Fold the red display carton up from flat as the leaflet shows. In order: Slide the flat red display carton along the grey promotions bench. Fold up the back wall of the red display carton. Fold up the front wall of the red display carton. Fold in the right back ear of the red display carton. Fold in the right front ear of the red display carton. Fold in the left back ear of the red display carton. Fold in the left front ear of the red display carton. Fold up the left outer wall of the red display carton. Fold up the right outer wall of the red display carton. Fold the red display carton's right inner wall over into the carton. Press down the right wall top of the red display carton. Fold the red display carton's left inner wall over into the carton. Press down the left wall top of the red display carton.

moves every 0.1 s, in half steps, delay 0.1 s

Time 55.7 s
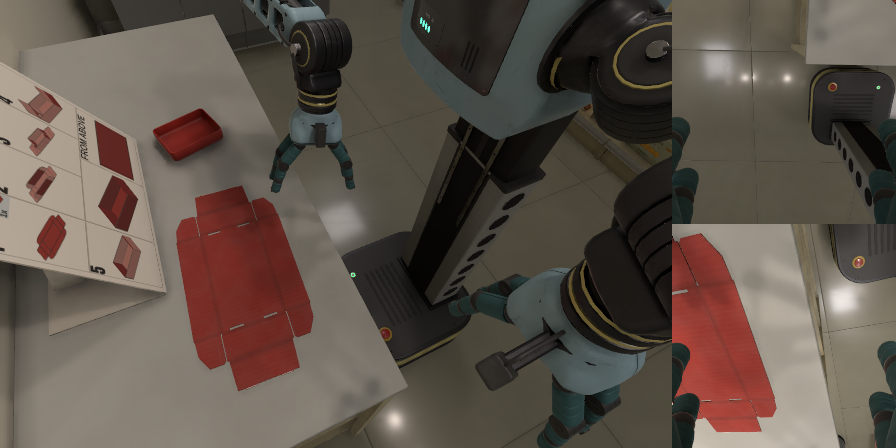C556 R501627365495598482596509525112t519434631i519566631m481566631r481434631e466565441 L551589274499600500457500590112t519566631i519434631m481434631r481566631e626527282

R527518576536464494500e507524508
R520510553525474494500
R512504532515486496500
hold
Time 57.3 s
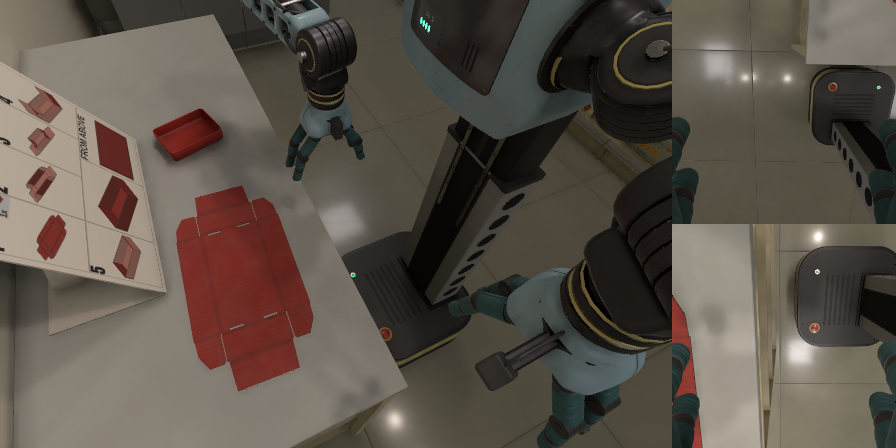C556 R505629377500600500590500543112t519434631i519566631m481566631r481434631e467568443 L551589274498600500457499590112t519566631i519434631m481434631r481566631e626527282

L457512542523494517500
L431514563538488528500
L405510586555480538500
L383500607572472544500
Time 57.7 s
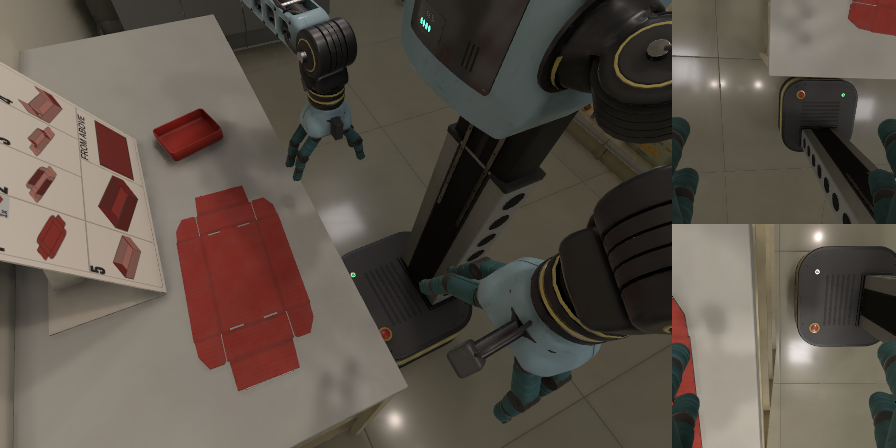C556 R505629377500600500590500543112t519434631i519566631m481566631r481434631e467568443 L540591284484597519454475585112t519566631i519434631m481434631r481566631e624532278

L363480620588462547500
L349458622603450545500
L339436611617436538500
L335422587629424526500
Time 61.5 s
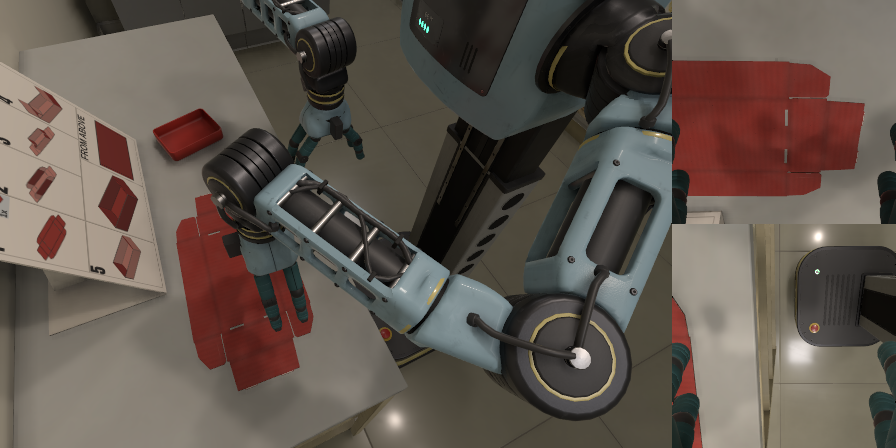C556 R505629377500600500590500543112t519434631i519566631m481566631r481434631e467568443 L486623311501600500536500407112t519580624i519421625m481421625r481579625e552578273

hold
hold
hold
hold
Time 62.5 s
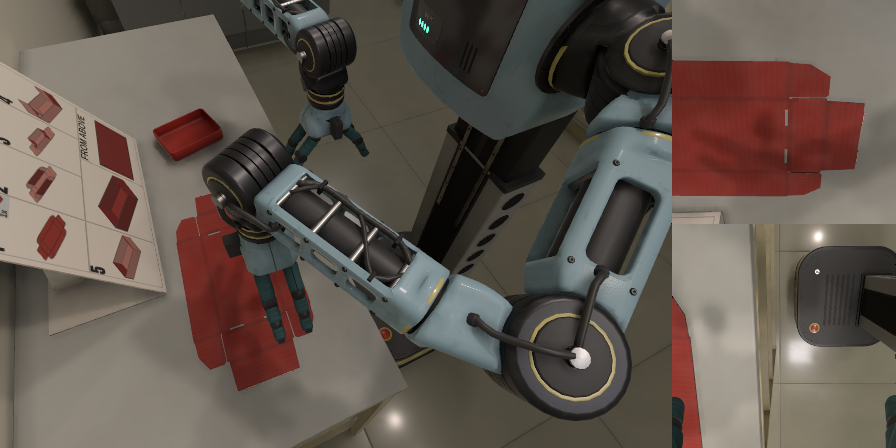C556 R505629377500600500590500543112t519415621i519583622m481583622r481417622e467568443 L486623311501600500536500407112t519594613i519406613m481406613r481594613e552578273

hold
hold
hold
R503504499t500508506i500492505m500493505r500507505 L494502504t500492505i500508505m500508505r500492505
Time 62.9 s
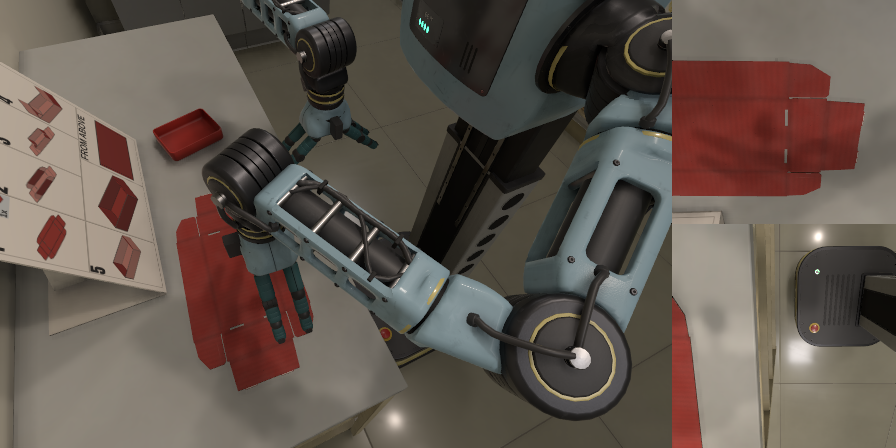C556 R505629377500600500590500543112t519407614i519594613m481594613r481406613e467568443 L486623311501600500536500407112t519594613i519406613m481406613r481594613e552578273

R502510496t500513509i500487508m500487508r500513508 L485508504t500487509i500513508m500513508r500487508
R502516496t500513508 L470518508t500487508
R503520495t500511507i500489507m500490506r500511507 L460524510t500488508i500512507m500511507r500488507
R503524495t500510506i500489507m500489507r500511507 L453528511t500489507i500512508m500511508r500488508
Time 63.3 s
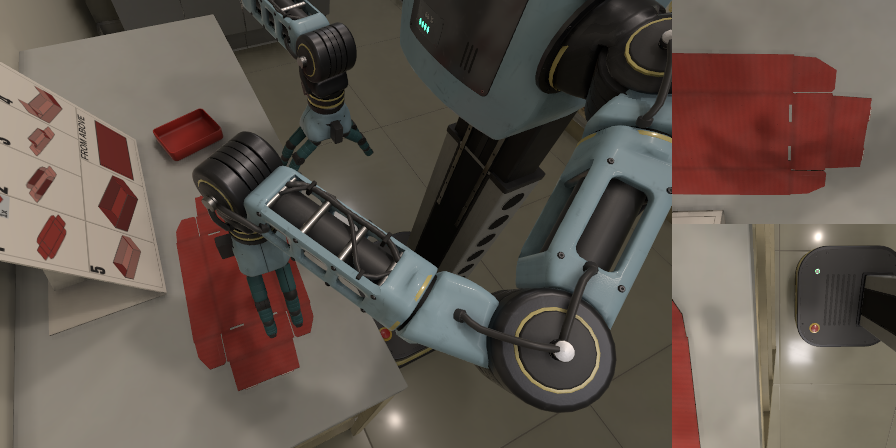C556 R505632376500600500590500543112t519421623i519581622m481582622r481419622e467569442 L482626312502600500536500407112t519579623i519419622m481418622r481581622e549578276

R503524495t500513508i500489507m500489507r500511507 L453530511t500487507i500511507m500511507r500488507
R503524495t500513506i500487507m500486508r500514507 L451532511t500487505i500512507m500514507r500488507
R503522495t500512504i500487505m500487505r500513505 L451530511t500488503i500512505m500515505r500488505
R502520496t500511501i500488503m500488503r500512503 L458526509t500488501i500512503m500512503r500490503
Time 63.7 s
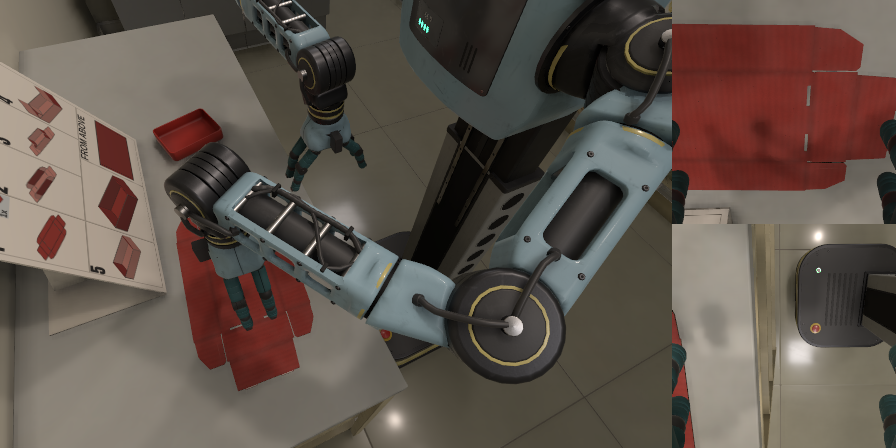C556 R505636375500600500590500543112t519436631i519567630m481567630r481433630e467572441 L473631314502600501536500407112t519563631i519432630m481433630r481567630e542580282

R502516496t500512500i500490501m500489501r500512501 L468520507t500487500i500510501m500512501r500489501
R501510498t500510499i500487500m500487500r500513500 L482512505t500495500i500512500m500512500r500487500
Rt500503501i500493502m500493502r500507502 Lt500495500i500510500m500506500r500489500
Rt500515501i500474501m500475501r500525501 Lt500498500i500505500m500504500r500495500
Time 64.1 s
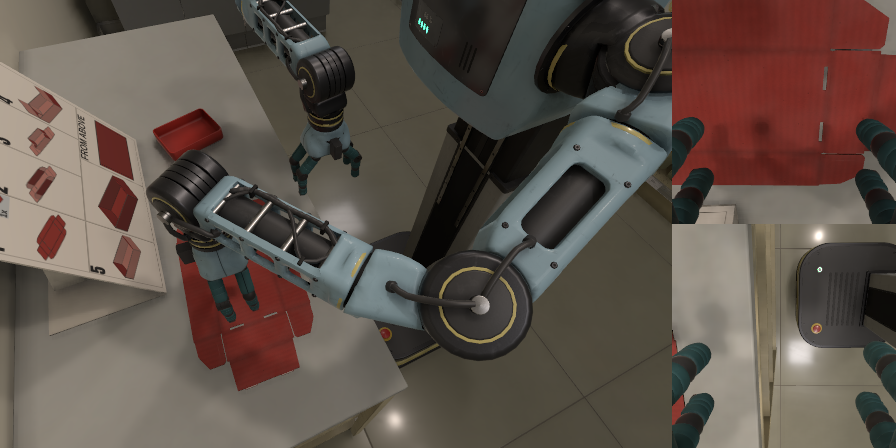C556 R505638374500600500590500543090t519448631i519554631m481554631r481447631e468573440 L468634315502600500536500407090t519552631i519446631m481447631r481553631e539580285

Rt500505501i500495501m500495501r500506501 Lt500499500i500501500m500501500r500499500
Rt500516499i500477499m500478499r500523499 Lt500494501i500509501m500511501r500491501
Rt500494499i500508498m500508498r500492498 Lt500499500i500502500m500502500r500498500
Lt500494501i500508501m500507501r500492501
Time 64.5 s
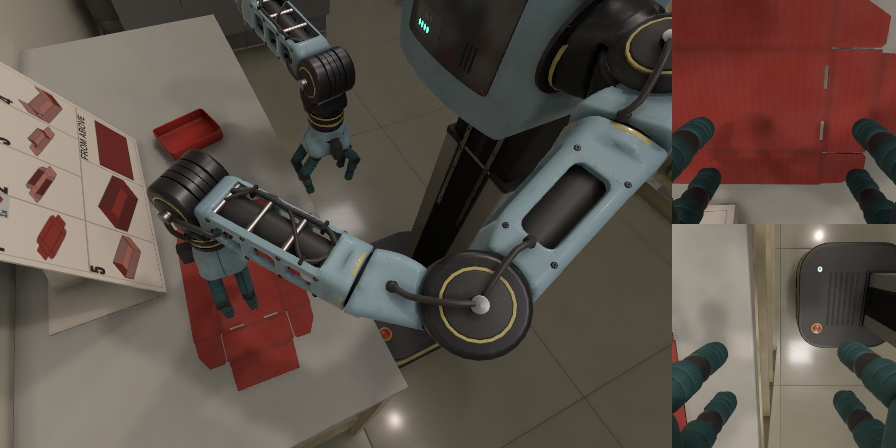C556 R505638374500600500590500543062t519460632i519538633m481538633r481463632e468573440 L468634315501600500536500407080t519548632i519452632m481453632r481548632e539580285

R503500499 Lt500502499i500498499m500497499r500503499
Ri500506499m500506499
Lr500504499
hold
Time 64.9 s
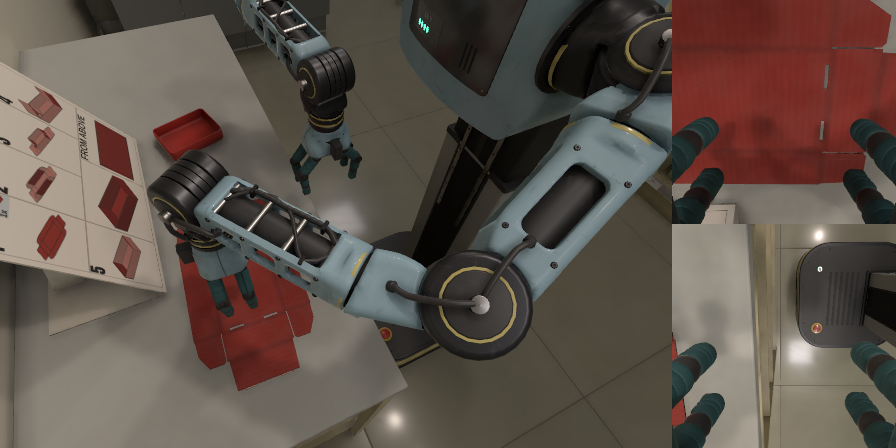C556 R505638374500600500590500543083t519450631i519550631m481550631r481451631e468573440 L468634315501600500536500407083t519550631i519450631m481450631r481550631e539580285

hold
L491522529t500511500i500489500m500489500r500511500
L480548553t500519499i500480498m500480498r500520498
L478582558t500518498
L484598543
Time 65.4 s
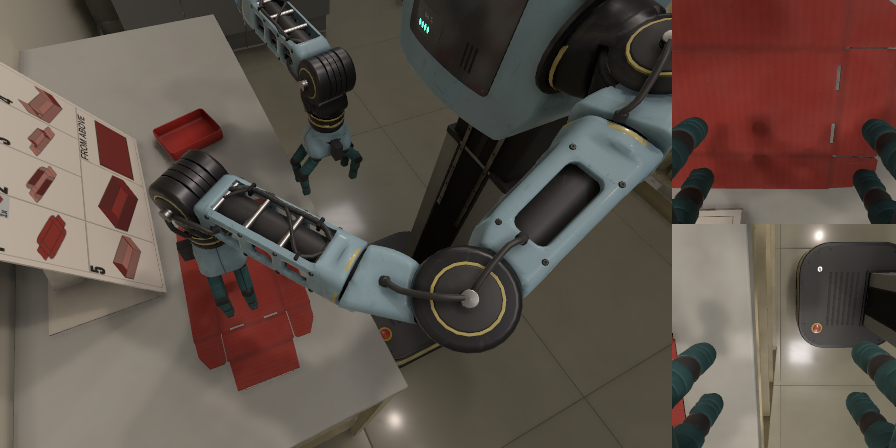C556 R505638374500600500590500543083t519450631i519550631m481550631r481451631e468573440 L466639320502600500536500407110t519564630i519437631m481437631r481563631e536583291

L494586522
R503498499 L500560509
L504536502
L504524500
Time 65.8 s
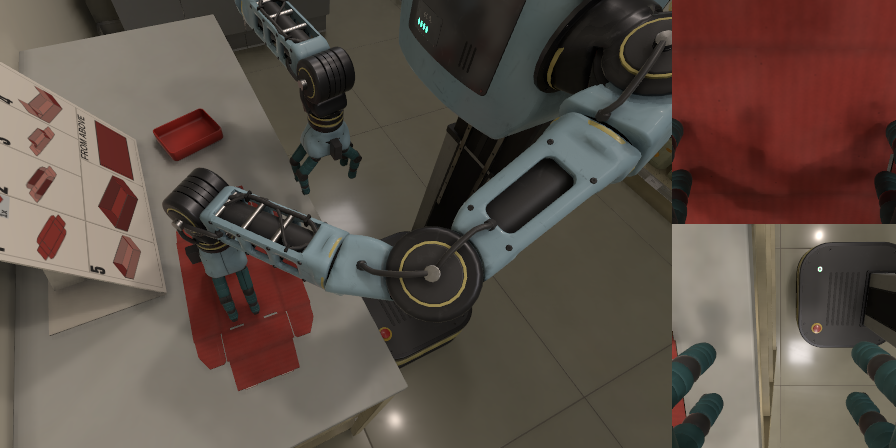C556 R505638374500600500590500543083t519450631i519550631m481550631r481451631e468573440 L464653324502600500536500407112t519570629i519431629m481430629r481569629e535587296

hold
hold
hold
Lt500499500
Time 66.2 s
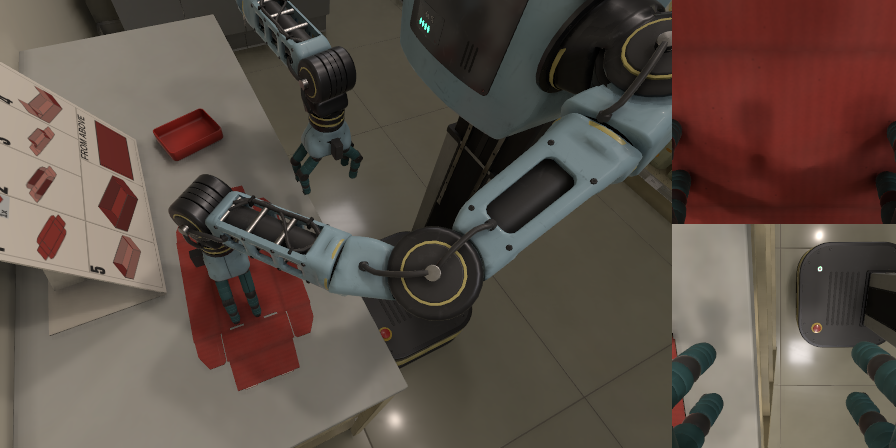C556 R505638374500600500590500543083t519450631i519550631m481550631r481451631e468573440 L464654324501600500536500407112t519571629i519430629m481430629r481570629e535587296

hold
L506508501
L517508506m500501500
L535508514500498500500t500498501i500504502m500505502r500496502
L567508526501496498500t500494502i500510504m500511504r500489504
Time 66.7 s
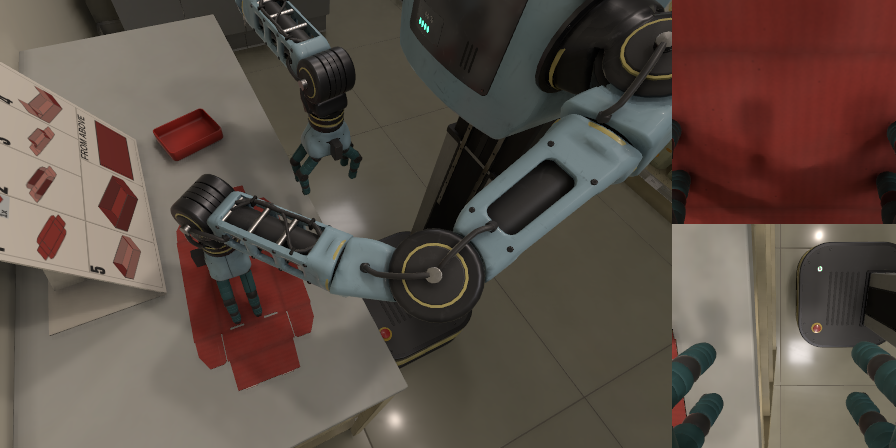C556 R505638374500600500590500543083t519450631i519550631m481550631r481451631e468573440 L466654325501600500536500407112t518571628i519429628m481430629r481571628e536588294

L597508538501494498500t500489504i500518506m500519506r500482506
L617508547501492498500t500488504i500520506m500521506r500479506e558522461
L627510550501492498500i500516505m500515505r500484505
L626512551502492496500t501497502i500507502m500505502r500493502
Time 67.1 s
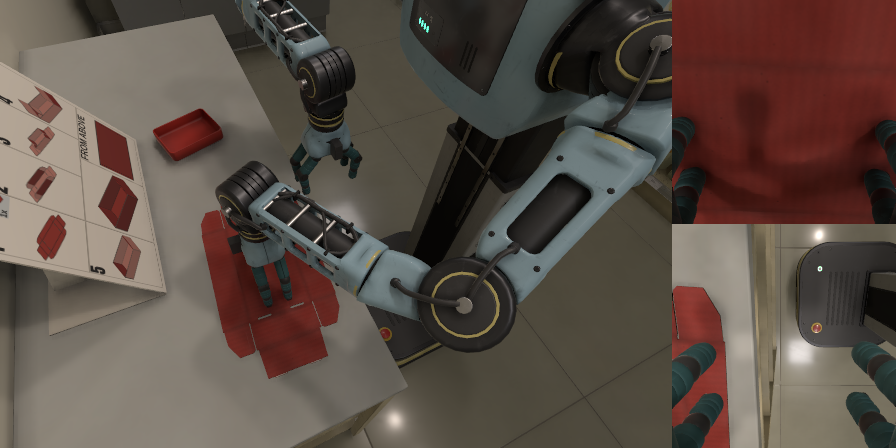C556 R505638374500600500590500543083t519450631i519550631m481550631r481451631e468572440 L483654332499600500540501409106t518562631i519439632m481441633r481561632e546591287

L620512551500494496500t501501500i500501500m500499500r500499500
L600512542500496496500t501503500i500498500m500496499r500502500
L576510531t500504499i500496499m500495498r500503499
L546510519i500496499m500494498r500504499
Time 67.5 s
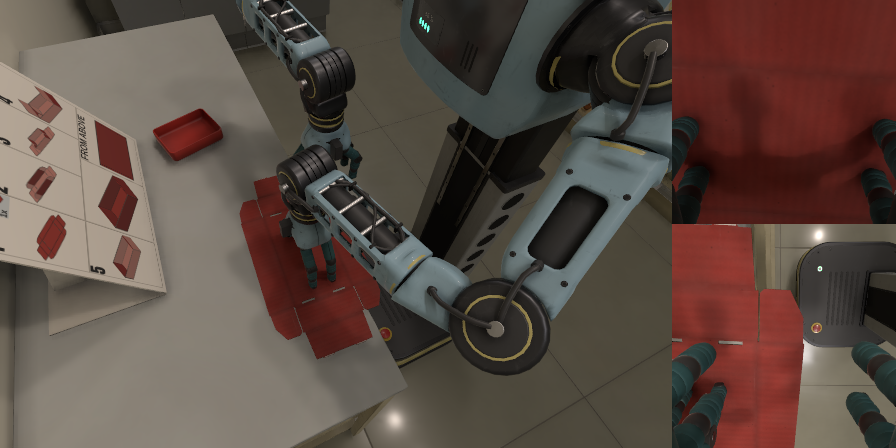C556 R505638374500600500590500543083t519450631i519550631m481550631r481451631e468573440 L500654339499600500543500410109t518564632i519439632m481440633r481562632e553594284

L524510509t500504498i500495498m500494498r500505498
Li500495498m500495498
Lm500496498r500504498
Li500496499m500496499r500504499
L506506501501498498500t501502500m500497499
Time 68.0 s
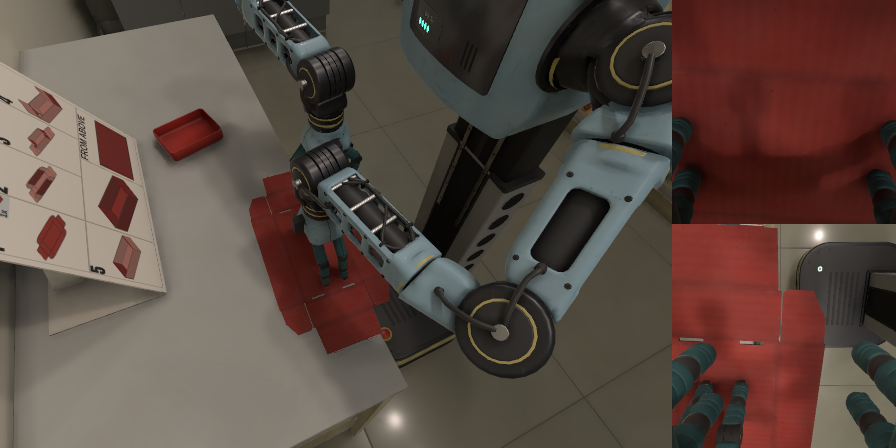C556 R505638374500600500590500543083t519450631i519550631m481550631r481451631e468572440 L502654340500600500543500410112t518567630i519435631m481434630r481565631e554595284

L509506504501494498500i500497499
L513506506501490498500
L515506507501490498500r500502499
L515506507500490500500
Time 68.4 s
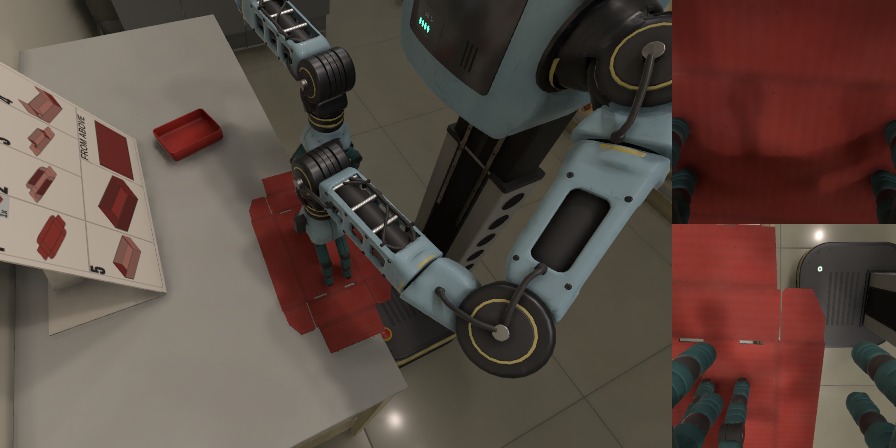C556 R505638374500600500590500543083t519450631i519550631m481550631r481451631e468572440 L503654341501600501547500412112t519569630i519434630m481433630r481567630e555596284

Lm500499499
hold
L505504503i500498499
Lm500499500
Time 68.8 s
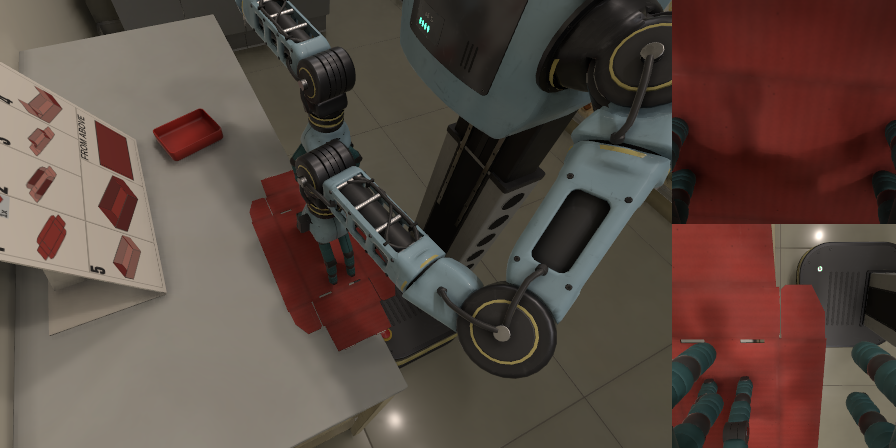C556 R505638374500600500590500543083t519450631i519550631m481550631r481451631e468572440 L504654342501600501549500413112t519570630i519433630m481432629r481568630e555596285

hold
Rt500505500i500494500m500494500r500507500 L504500500t500499500
Rt500511500i500488500m500488500r500513500 L504482502500498500500t500500499i500498499m500499499r500501499
R503500499t500511500i500488500m500488500 L494462499500494500500t500501499i500497499m500497499r500503499
R505502489t500511500i500488500m500488500r500512500 L454454485500476500500t500503498i500496498m500497498r500503498
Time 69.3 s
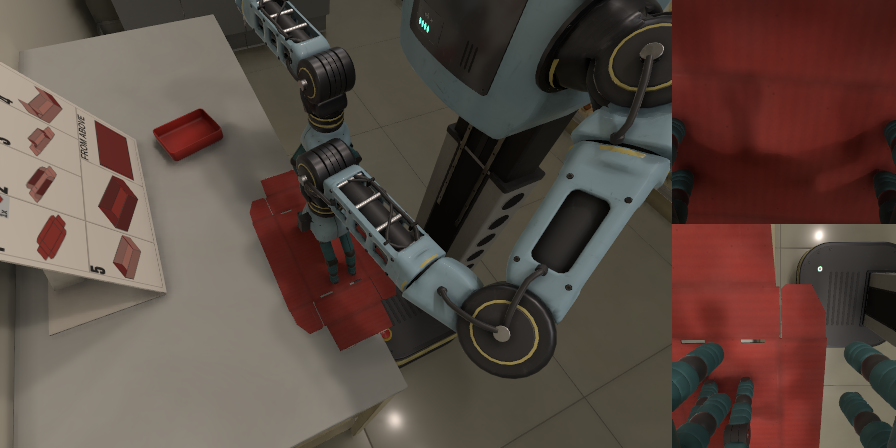C556 R505638374500600500590500543065t519459631i519541631m481541631r481460631e468573440 L504651342501600501550500414112t519570629i519431629m481431629r481569629e555595284

R506506477t500512500i500488500m500488500r500512500 L412464471500454500500m500497499r500503499
R507510461t500512500i500488500m500488500r500511500 L381478456501438498500
R508514449t500508498i500487498m500487498r500513498 L375488451500430500500
R508518440t500504500i500496500m500496500r500504500 L385494454500428500500
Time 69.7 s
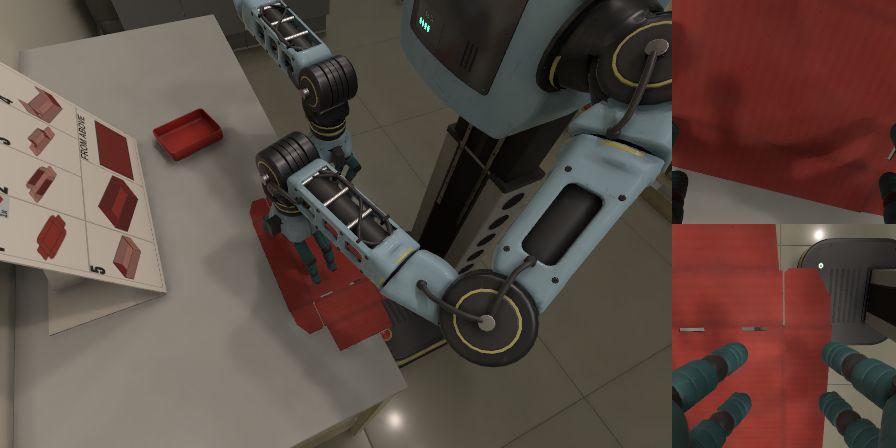C556 R506640368500600500590500543038t519473631i519527631m481528631r481473631e468574434 L487647335502600501575499434112t519572628i519428628m481428628r481572628e547594289

R508522435t500510498i500486497m500486497r500514497 L401496461499428502500
R508526435t500519494i500474490m500474490r500526490 L418498469498428504500e458486534
R509530438t500498501i500503501m500502501r500497501 L428500475499428506500
R505532441499502502500i500511503 L436500477498426508500
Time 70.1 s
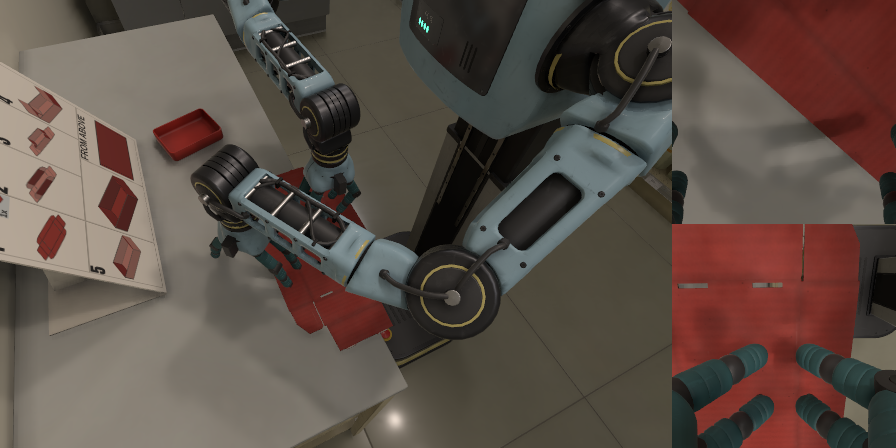C556 R507645357500600501590500543009t519485628i519510626m481510626r481490626e471577423 L471647329501600502596499472112t519572627i519428628m481428628r481572628e539592295

R503532446 L441502480498426510500
R501528454 L449502481497428512500
R501524465t500499500 L460506486498430514500
R502524481 L473508492498434514500
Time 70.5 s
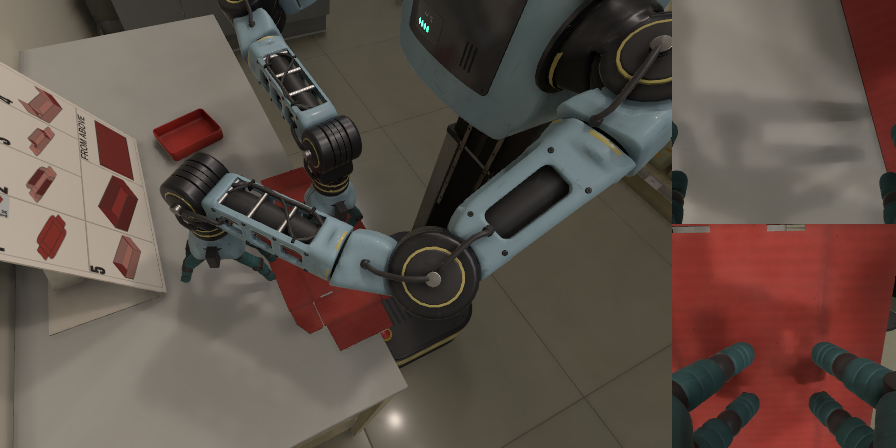C556 R507650348500600501591500542035t519474631i519525631m481525631r481475631e474580415 L461647325495600500599505515112t519572627i519428628m481428628r481572628e535591300

R502526496m500501500 L484512497497440512500
R501526503 L494514499498460508500
R500520504497500503500 L502518501499480502500
R505512504493500515500 L504514502
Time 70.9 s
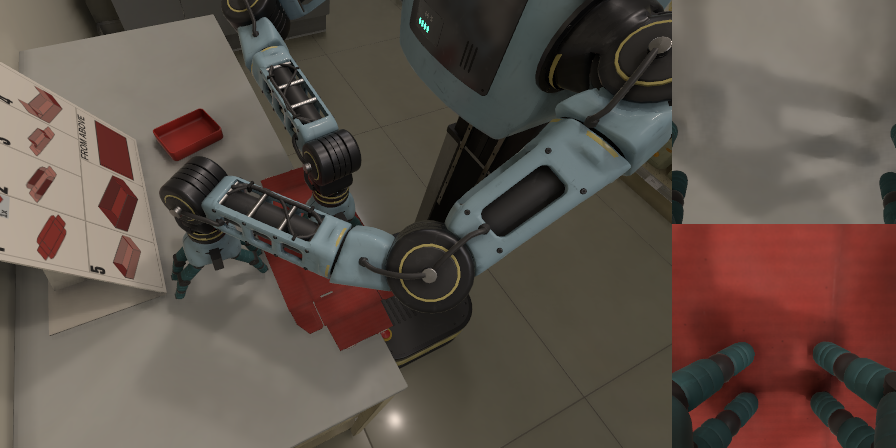C556 R507653347499600500591501542035t519474631i519526631m481526631r481475631e475582414 L459650325491600497590509542112t519572627i519428628m481428628r481572628e536593302

R507510503487500527500r500499500
R508510506485500537500 L505502503
R508508506482500538500 L510502502
R505508504487500529500 L514502504
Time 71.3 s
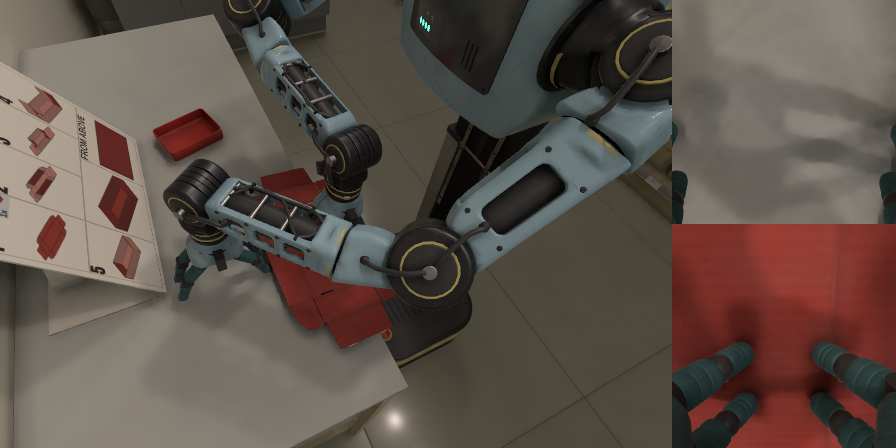C556 R508653348481598492589521542035t519474631i519525631m481525631r481474631e476581413 L460651325491600497590509542112t519572627i519428628m481428628r481572628e536594302

R501508503494500513500i500502501m500501501 L514502504
R498508499503500495500m500502501 L513502506
R495510497509500480500 L512500503
R493510497513500473500 L509498504
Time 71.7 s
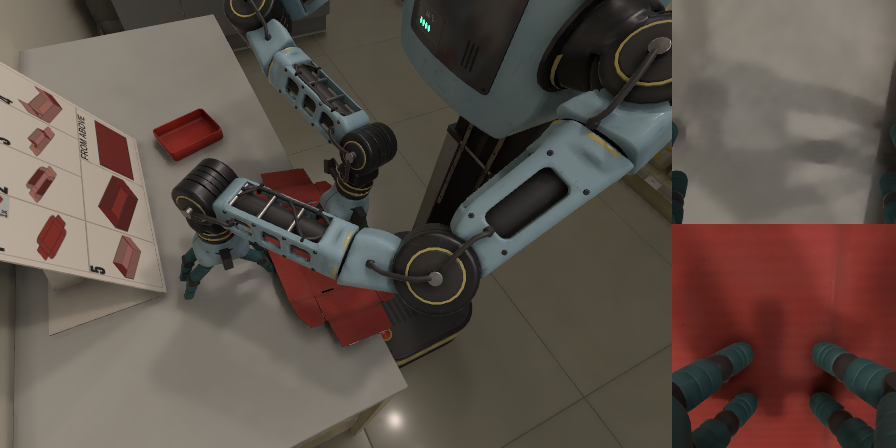C556 R508653348480597491588522542035t519474631i519525631m481525631r481474631e476581413 L462651326491600497590509542112t519572628i519428628m481428628r481572628e538595301

R493512497514500469500i500503501 L507496503
R495516497513500471500m500502501 L509492504
R496518498511500472500 L511490505
R497518501507500479500 L509490504t500503499r500502498
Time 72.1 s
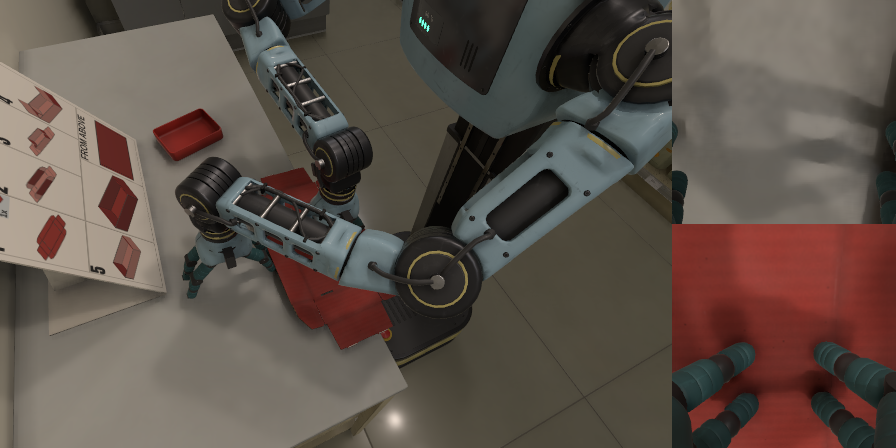C556 R507653347496600499590504543035t519475631i519526631m481526631r481475630e475581414 L463650327491600497590509542112t519570629i519428628m481428628r481570629e538595300

Lt500504499r500503498
Rr500498501 Lt500504498
Rt500498501 Lt500504498
R504516502 Lr500503498
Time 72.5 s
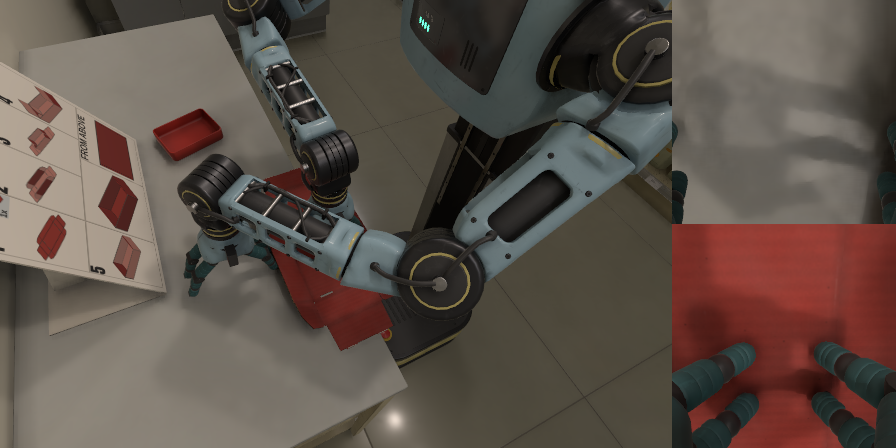C556 R507653347501600500590499543035t519475630i519526631m481526631r481475630e475582414 L464650327491600497590509542112t519571628i519428628m481428628r481571628e539595300

Lt500504498r500503498
Rr500497501 Lr500503498
L504496500t500504498r500504499
R505516503t500497501r500497501 L513490501502498496500
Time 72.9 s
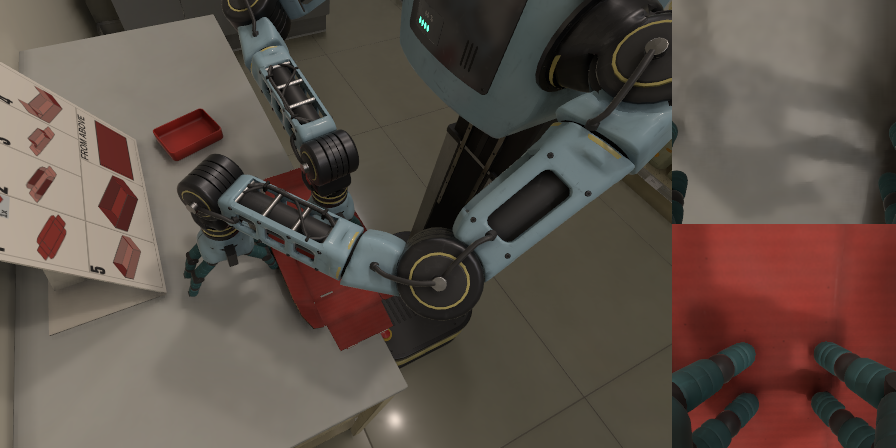C556 R507653347501600500590499543035t519475631i519526631m481526631r481475631e475582414 L464650327491600497590509542112t519572628i519428628m481428628r481572627e539595300

R507518503501498498500r500497502 L522482506503498495500r500503499
L531478510503498493500
Rt499497502m500502500r500497502 L534480513504500491500
L537488515505500489500e506500492
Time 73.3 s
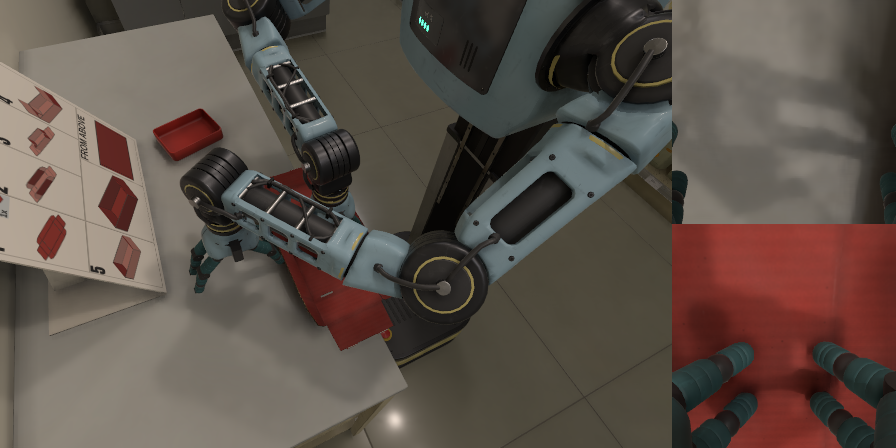C556 R507653347500600500590500543035t519474631i519525631m481525631r481474631e475582415 L468647329494600498590506543112t519573628i519428628m481428628r481573628e540596299

L539496516505500489500
L539504516506500487500
R504518502 L537510515506500487500
Rt499498501i500503500 L532512512507500490500t500502498
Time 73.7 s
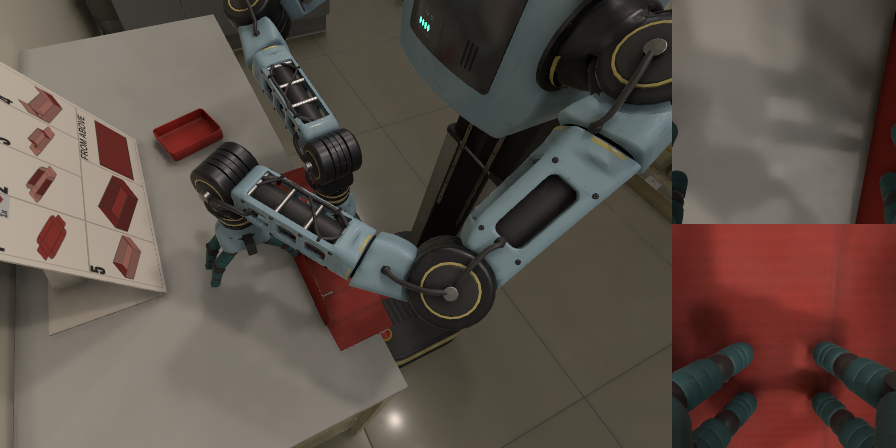C556 R507653347500600500590500543036t519474631i519525631m481527631r481474631e475582414 L474647332501600501590499543112t519572628i519428628m481428628r481572628e542597298

L521510507503500493500r500502499
L504500500502500496500
R504516502t499496501i500505500m500503500r500495501 L487484490499500502500t500502499i500501501m500502501r500499500
R504504502t499495500m500504500 L475470486497500505500t500496502i500508503m500509503r500492503
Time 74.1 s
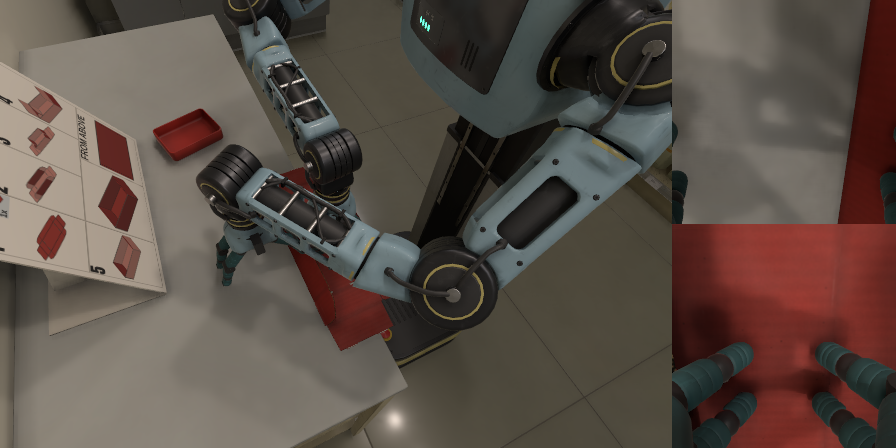C556 R508653347499600500590501543038t519473631i519528631m481527631r481473631e475582414 L476647332503600503590496543112t519573626i519428628m481428628r481572627e542597298

R503492503t499491500i500508500m500508500r500491500 L474462484497504507500t500488505i500520507m500521507r500480507
R501478512500500500500t499482500i500511500m500513500r500482500 L486462487497522507500t500477507i500538507m500539507r500461508
R502470521497500505500t500486499i500509500m500510500r500481499 L503466488498542504500t500455505i500564495m500563495r500436496
R507472532495500511500t501495499r500492499 L519472491499560502500t500460502i500557490m500557488r500443490
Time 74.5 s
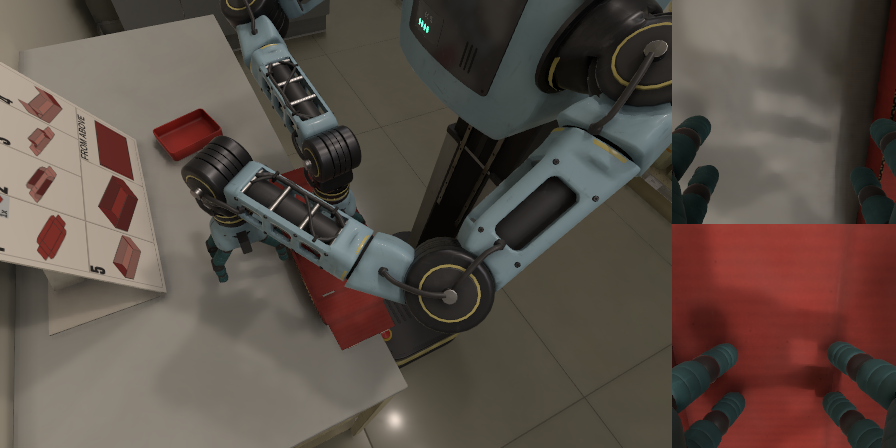C556 R507651349499600500590501544064t518458631i519538631m481538631r481459632e474580416 L473641329500600501594500533066t519547634i519465635m481466636r481535636e541594296

R511482538493500515500t501502500i500502500r500501500 L528480493500570500500t500507497i500481495m500480495r500520495
R512492541492500516500r500504500 L531488495500576500500t500513497i500472500m500471500r500528500
R509496542494500517500 L531494495500576500500t500495497i500487500m500486501r500513500
R511498543494500517500 L533496495500576500500t500494498i500495498m500495498r500504498
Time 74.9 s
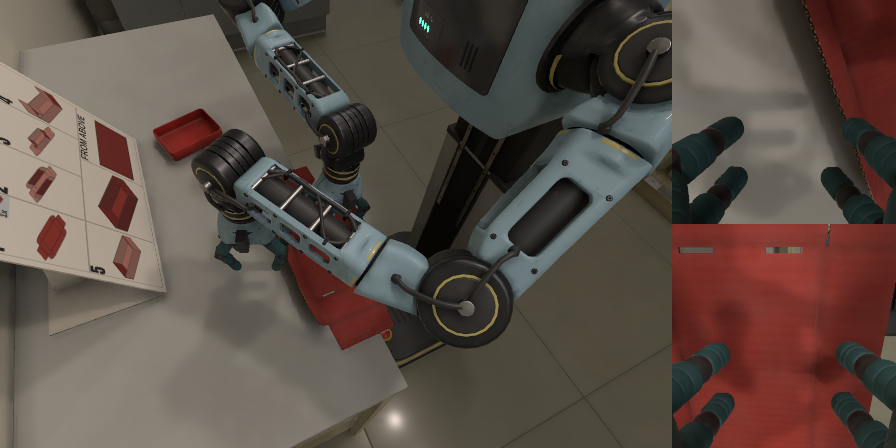C556 R509648355491599496590510543064t519460631i519540631m481540631r481459631e473579419 L477638328500600501600500495064t519544632i519463632m481464632r481537633e542593292

R513498543492500518500 L536494499501576498500t500508499i500488499m500488499r500512499
R518498548492500518500 L541496501501578498500
R522500548492500516500 L546496506501578498500
R527510541497500512500e501506503 L557500511500578500500e523488469
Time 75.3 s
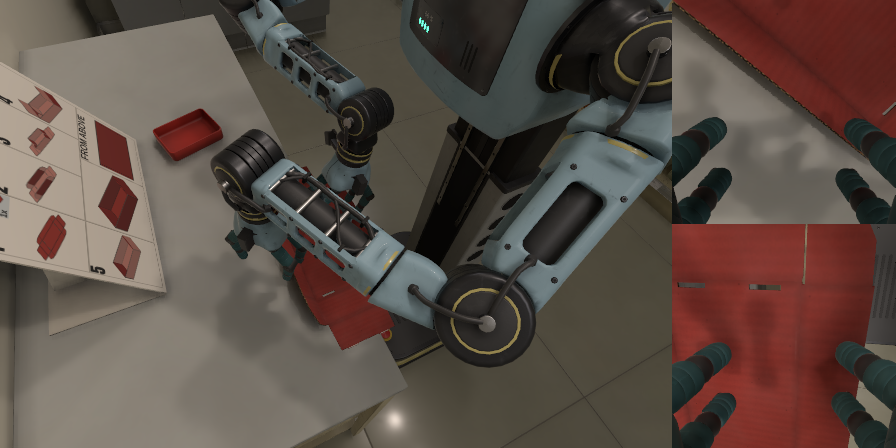C556 R511648363479597490588523542064t519460631i519540631m481540631r481459631e472579424 L484638328500600501584500445077t519547631i519454631m481454631r481546632e547591286

R531520532 L569504518500576500500e528490469
R529526522500500504500 L593514527499572497500
R525528514499500502500 L609526535499566497500
R514530509 L592554534501544498500
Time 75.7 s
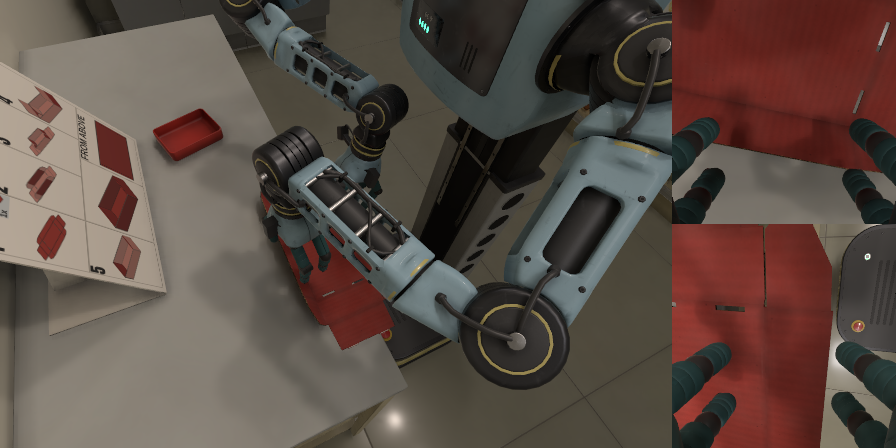C556 R516652368476596489587527542064t519460631i519540631m481540631r481459631e473582423 L498640332501600500552500414080t519548631i519452631m481452631r481548631e554590280

R505530504 L559576525501522498500
R499522502 L528576515
L513560506
L505540503
